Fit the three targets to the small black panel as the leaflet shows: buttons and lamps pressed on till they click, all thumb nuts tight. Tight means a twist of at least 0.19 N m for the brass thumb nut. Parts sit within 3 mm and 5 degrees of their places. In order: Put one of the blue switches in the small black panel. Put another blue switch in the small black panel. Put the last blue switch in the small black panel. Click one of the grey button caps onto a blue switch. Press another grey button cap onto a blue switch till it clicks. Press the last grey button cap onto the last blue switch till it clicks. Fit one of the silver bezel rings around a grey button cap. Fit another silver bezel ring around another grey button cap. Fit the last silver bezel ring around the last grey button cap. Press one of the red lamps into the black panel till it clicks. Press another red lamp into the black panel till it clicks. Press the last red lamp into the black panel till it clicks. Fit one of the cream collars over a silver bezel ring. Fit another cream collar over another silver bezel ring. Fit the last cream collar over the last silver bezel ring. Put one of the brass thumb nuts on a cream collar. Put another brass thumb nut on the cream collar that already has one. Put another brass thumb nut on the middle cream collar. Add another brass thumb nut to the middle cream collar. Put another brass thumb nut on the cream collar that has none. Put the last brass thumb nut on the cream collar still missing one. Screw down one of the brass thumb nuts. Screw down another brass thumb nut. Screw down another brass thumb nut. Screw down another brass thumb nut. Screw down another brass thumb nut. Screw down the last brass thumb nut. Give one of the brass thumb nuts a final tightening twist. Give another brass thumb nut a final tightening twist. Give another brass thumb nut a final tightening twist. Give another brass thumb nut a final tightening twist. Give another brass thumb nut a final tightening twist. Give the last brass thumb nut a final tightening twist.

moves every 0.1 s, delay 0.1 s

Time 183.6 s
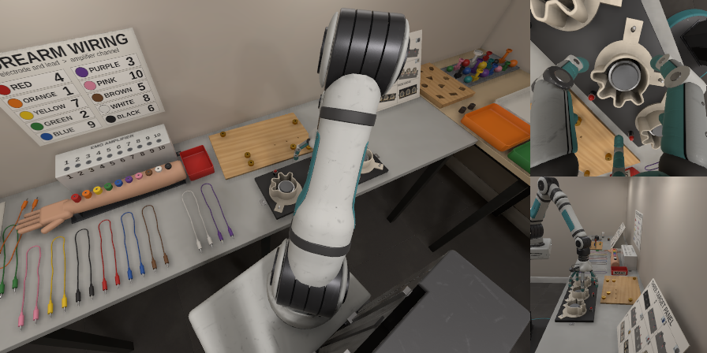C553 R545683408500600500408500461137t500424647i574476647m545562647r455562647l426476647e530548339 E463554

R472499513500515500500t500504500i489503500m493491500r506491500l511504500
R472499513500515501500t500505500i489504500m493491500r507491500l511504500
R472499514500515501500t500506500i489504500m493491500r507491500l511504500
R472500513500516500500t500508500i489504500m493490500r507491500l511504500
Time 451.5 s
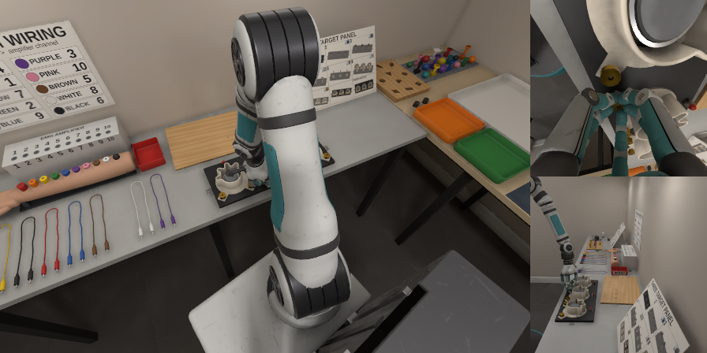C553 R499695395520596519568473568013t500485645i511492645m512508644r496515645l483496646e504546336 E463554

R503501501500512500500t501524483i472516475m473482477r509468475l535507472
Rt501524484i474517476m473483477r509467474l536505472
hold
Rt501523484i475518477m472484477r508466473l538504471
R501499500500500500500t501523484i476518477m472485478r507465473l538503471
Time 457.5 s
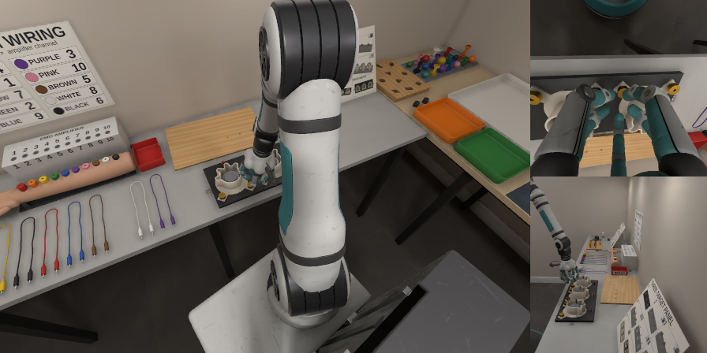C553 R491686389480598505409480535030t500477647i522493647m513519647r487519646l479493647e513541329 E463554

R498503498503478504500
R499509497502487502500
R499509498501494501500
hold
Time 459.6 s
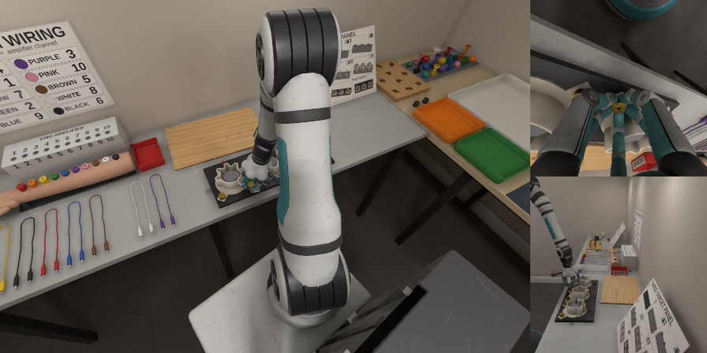C553 R488696389476597501403476505018t500484646i515496646m511514646r490515646l485494646e511547338 E463554

R500498499500507501500i467509473l534513472
R500498499500514501500m477472472
R500498499500518501500i467509473
R499498498501519501500
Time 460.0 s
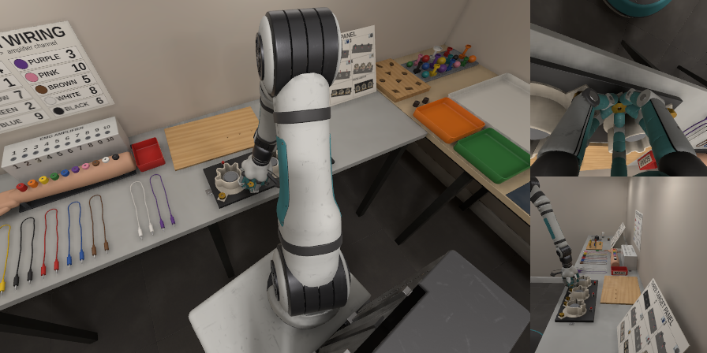C553 R488696389476597505405476522018t500485646i515495646m513512646r491516646l485495646e511546337 E463554

R499498499501519502500m474474472r519468471l534511472
R499498499500518502500
R499498499500518501500
R499498499501519501500i467511473m472475472
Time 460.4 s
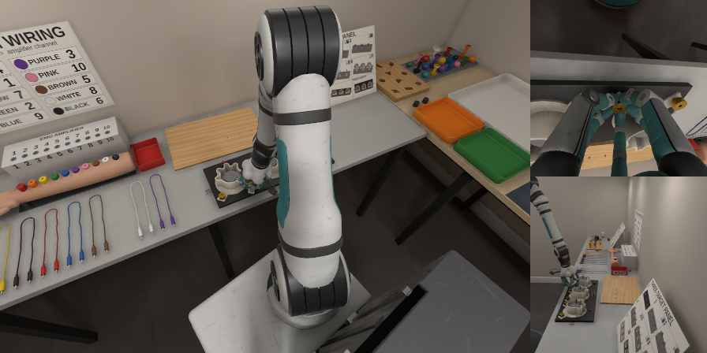C553 R487696389478597512415475546018t500485646i515495646m513512646r492516646l485496646e510545336 E463554

R499498499501519501500
R499498499501519501500r518467471l534509473
R499498499501519502500t500525483i468512473m470476472r516466471l535507473
R498498500501518502500
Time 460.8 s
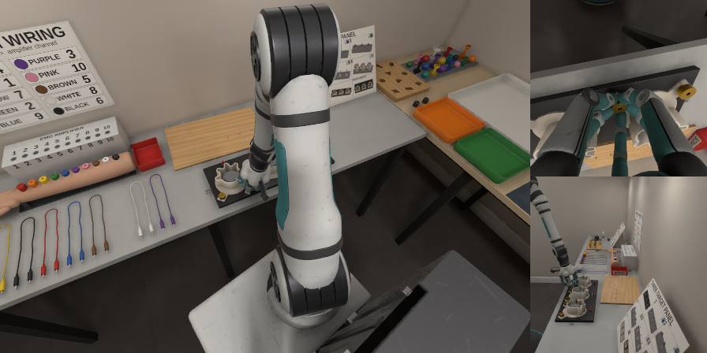C553 R488696388481597518428474564019t500484646i514493646m515511646r494518646l485498646e509544334 E463554

R498498500500512501500i470514474m468478472r514464470l535504473
Rt501526482i470516474m466479471r511464472l535503473
Rt501526481m465480471r508466475l535502472
Rt501527481i471517474m465481471r507465475l536502472
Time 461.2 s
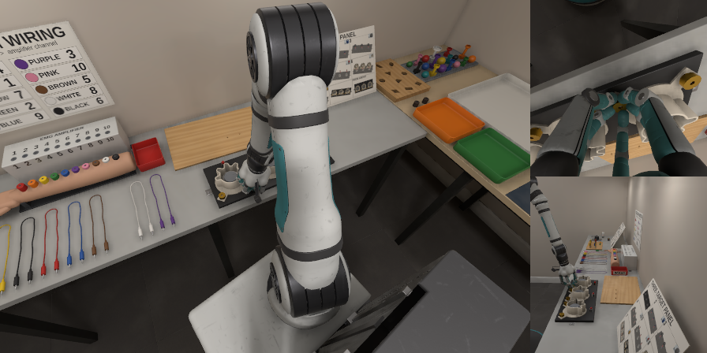C553 R488696389483596521436473572019t500483647i514492646m516510646r498516644l486498646e508544333 E463554

R500499500500500500500t501527481i471518474r506465475l536502472
Rt502527481m464482471
Rt502527481r505464475l536502471
Rt502527481i472519475m464482472l537502471
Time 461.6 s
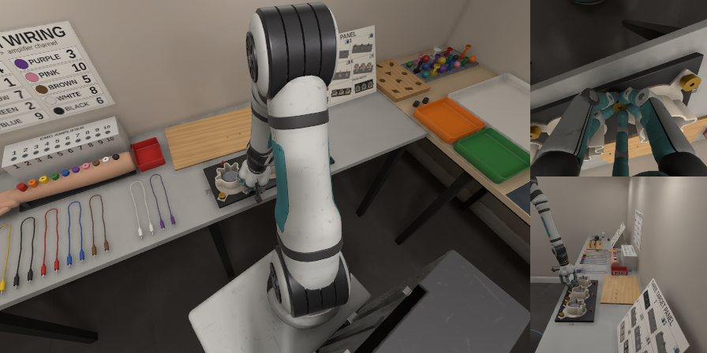C553 R488696389484596521434473571018t500483647i514492646m516510646r497516644l486496646e508544333 E463554

R501499500500500500500t502527481r504464475l537501471
Rt502527481m463483472l536501472
Rt502524483r506464474
Rt502523483i476511480m472482475l537509470
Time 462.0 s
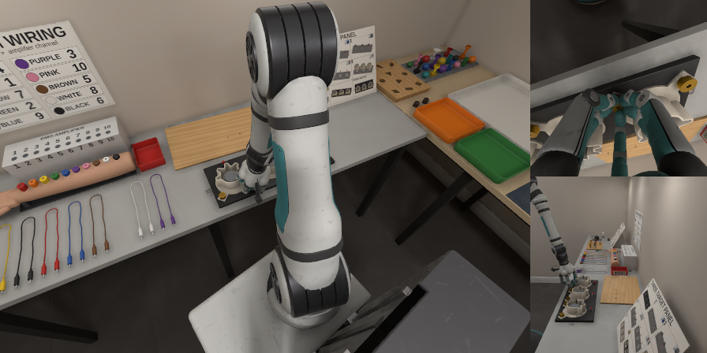C553 R487695388483596521433473570013t500487645i511500643m506513644r491514646l485490647e509543333 E463554

R504502504t500522484i474504478m486472475r521471472l525523475
Rl523524476
Ri474505478m485473475l524522476
Rt500516488i480503484m488477481r518476478l518520481
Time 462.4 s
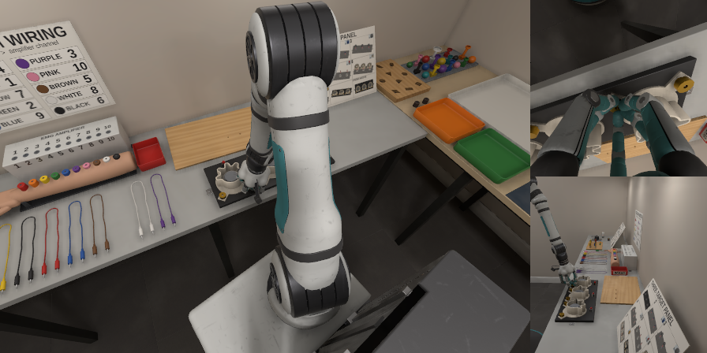C553 R487695388483596521434473570013t500488644i509501642m503514644r489514646l493486643e509543333 E463554

Rt500503496i495498496m498491493r508489491l503513494
Rt500491501i510494503m507503501r499502499l487507502
Rt500488502i513492504m509506502r497504500l482505504
Rt500487503i514491505m510506503r495505501l481505505
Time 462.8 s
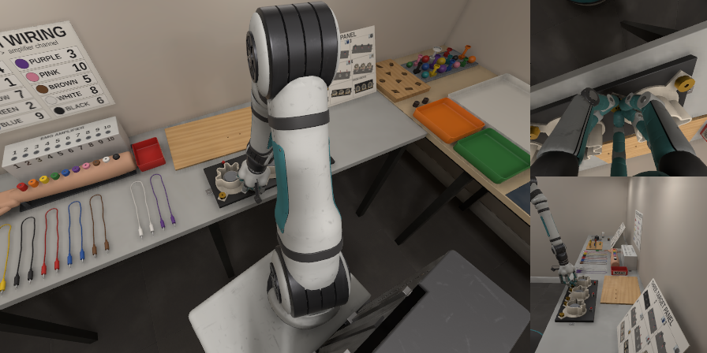C553 R488695388483596521434473571017t500484644i513500642m507514644r491514645l488488643e509543333 E463554

Rt500494502i512491506m509506503l487504504
R501499499499499501500t500496501i511492504m507506502r496505501l492501502
R501494499498496501500t500496501i506497501m509509502r496505501l492500501
R503487499498490500500t500496500i502500499m508510501r497504500l494498500
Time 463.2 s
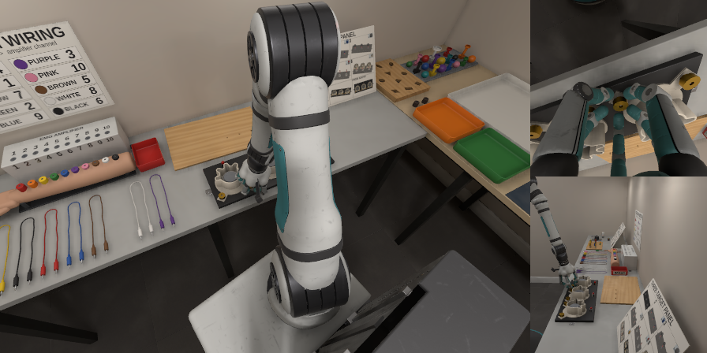C553 R488695388482596519433474569035t500473646i528490648m515518646r485521647l472493647e509543332 E463554

R504481498498486498500m507510501l498498500
R504485497499489498500m502505500l501499500
Rm498499500
R501499499m496497500
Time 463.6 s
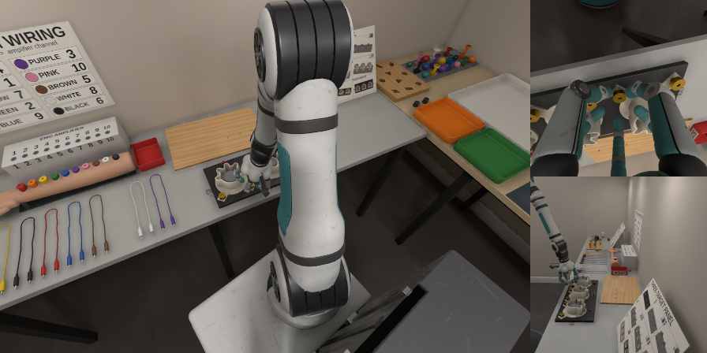C553 R489689388481597515423476560046t500471646i528491647m521527647r483523646l470491647e511540328 E463554

Rl501500500
Ri499500500m499499500r500499500l502500500
R497494498499502500500t500504500i495501500m498497499r502497500l506501499
R491488495499506500500i495502500m497495500r503496501
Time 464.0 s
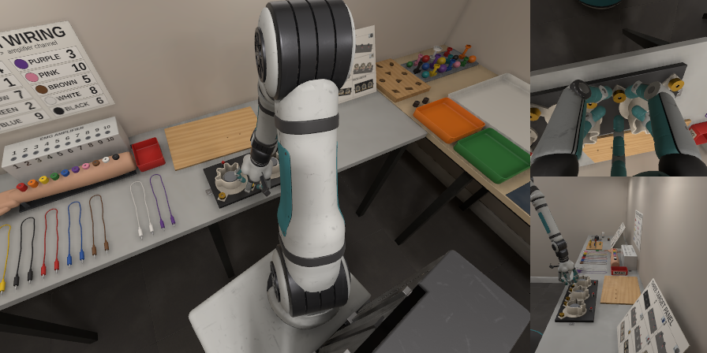C553 R489689387481597515424476560043t500471646i528491647m518524647r483523646l472491647e511540327 E463554

R486489493499512500500t500504500i495502500r503496500l506501500
R484494491499517499500t500504500m497496500
R483497492499519499500t500504499i493502497m496495497r505494497l506502498
R483498492499520499500t500500501i499500500m499499500r501499500l501501500
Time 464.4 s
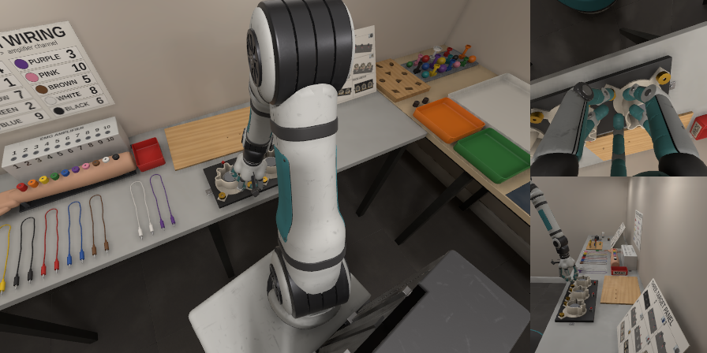C553 R483685385485598517436478574032t500476646i522493647m514520647r486519647l478492647e508538322 E463554

R484499492499520500500t500501500i497501499m498497499r502497499l504501499
R484499492500520500500t500500501i502499501m501501501r498502501l498499501
R485499492500520500500
R484499491500520500500
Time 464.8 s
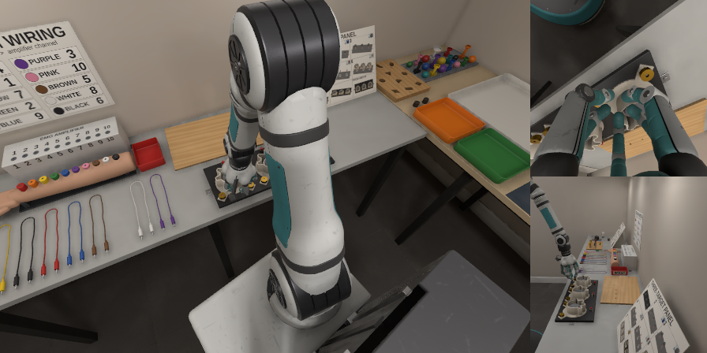C553 R475685381492598520464479591029t500477647i520493646m513518646r487518646l479493646e504538320 E463554

R484499491500520500500l499500500
R483500492501520500500
R483501492501521500500
R482501491502523501500
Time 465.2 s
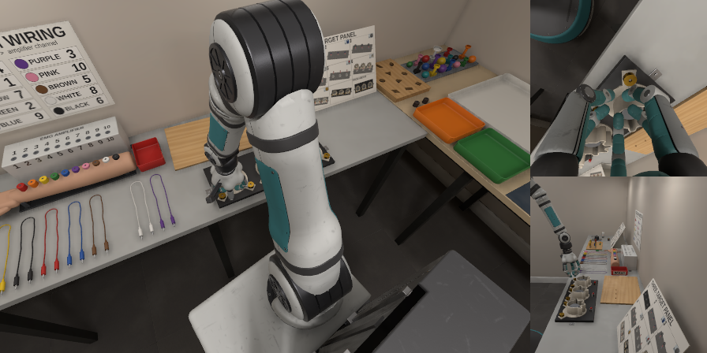C553 R468685378498598522488478597030t500477647i521493646m514518646r486519647l478493646e499538319 E463554

R484503491502520501500
R489508493501513501500
R494509496500507501500
R498505499
